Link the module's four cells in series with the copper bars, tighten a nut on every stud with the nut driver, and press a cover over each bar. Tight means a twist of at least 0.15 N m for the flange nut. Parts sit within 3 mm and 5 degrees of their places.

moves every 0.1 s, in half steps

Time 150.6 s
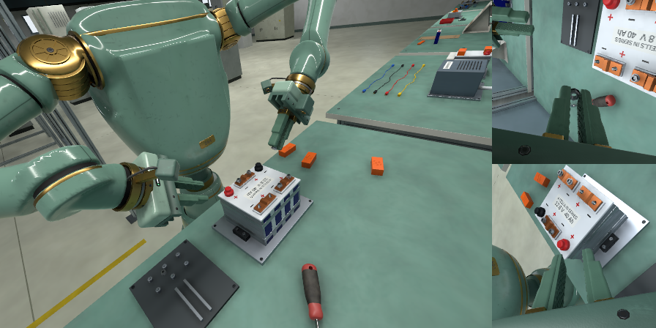C534 R467572331545569557532547418020e370532304 L507564356453565440549576543010e549484443

R462526488468468507500 L500510500536472501500
R462526488468470507500 L500508503537474499500
R460526487468470507500 L499508504539474500500
R459524486468468507500 L499506502538472502500e441456451
R460524487468468507500 L499508502536472501500e458476463
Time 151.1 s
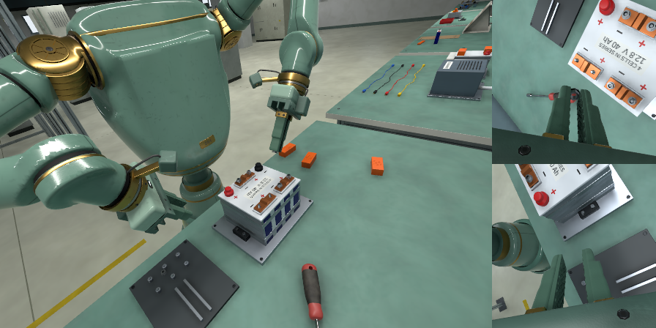C534 R457579328527585545554525419020e370531303 L507567356465582455533556576010e534468428

R463524486468468507500 L498510499534470500500e459482464
R462522485468470507500 L498510496532466496500e454484461
R460522484468470507500 L495512494529464494500e451486458
R460522484468468507500 L493512493527464490500e447488458
R462524485470468508500 L492514494525462488500e443490455
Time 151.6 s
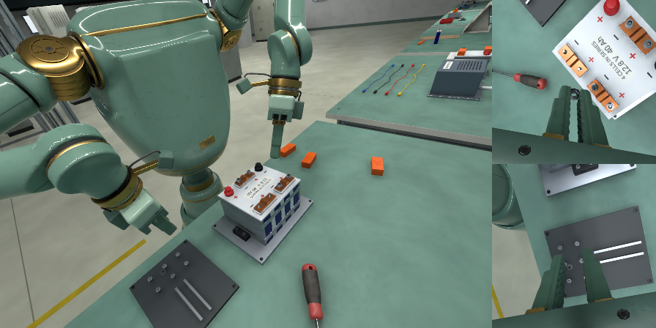C534 R447585324512596524574507433020e368529303 L506570355479593471509531595010e523465418

R463526486471468506500 L493514493525462488500e442496457
R466530489475468504500 L493514493525462488500e447502458
R469538493478468504500 L492514494527462490500
R468546497485466504500 L492514494524462490500e454514461
R469554503490464503500 L493516495524462490500e464522465
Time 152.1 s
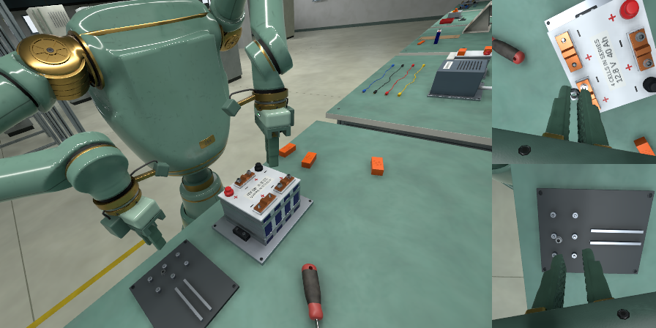C534 R438594321504600505590499457020e365530305 L504574353495599489477509597010e509466407

R472558505496464502500 L493518495520462492500e475526470
R474560506496466502500 L493520493513460495500e484526474
R475560504496466502500 L491524491507456497500e494526481
R478562504496470502500 L491526491501454498500e500524486
R486562502497480500500 L492528494500454500500
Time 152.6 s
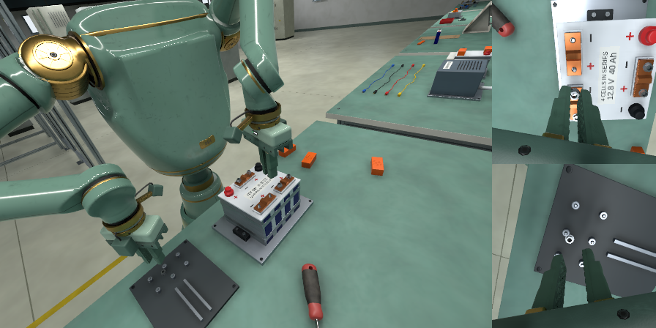C534 R431611322500600503599500487020e363535308 L502580351501600500443501582010e506473400

R492558501 L493526493499456502500e504522488
R496546502 L492532494499460502500e511530488
R499532502 L493538495498468499500e512534489
L497536498498482499500
R500504500 L498526499
